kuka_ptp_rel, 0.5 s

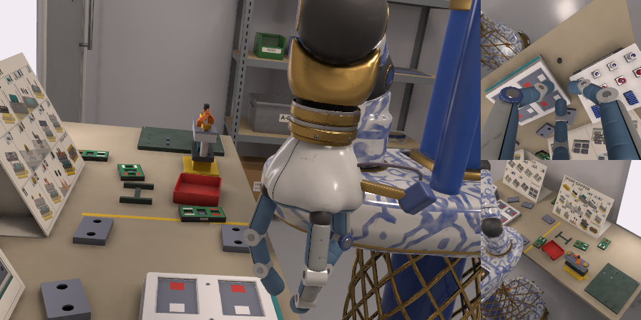R joints -45 48 30 73 -24 65 53, 320 501 172, 0 0 -100, 91 41 0, 22, tips 0 -19 146, 16 9 147, -17 10 147. Torso joints 577. Base. Camera 490 927 426, -22 -93 -29, -97 19 12

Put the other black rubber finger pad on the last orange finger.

PTP_REL {A1 -1.77, A2 7.91, A3 -3.79, A4 3.30, A5 -2.70, A6 -11.28, A7 1.97}
GRIP(22.5)
